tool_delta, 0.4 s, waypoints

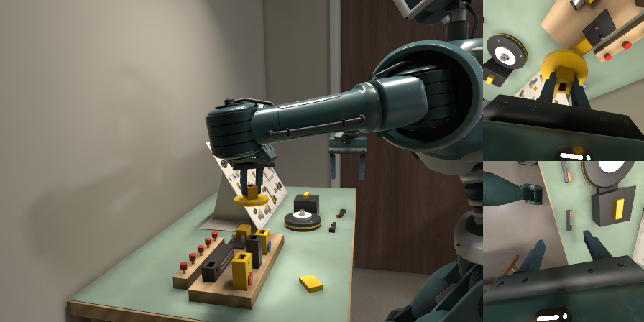R 318 274 1127, 0 100 0, -95 -1 31, 74. L 13 258 958, -7 97 25, -97 0 -26, 28. Base. Camera 1164, -1 18 98, 100 5 0

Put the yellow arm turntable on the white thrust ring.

R500500500 L492398508509501535473
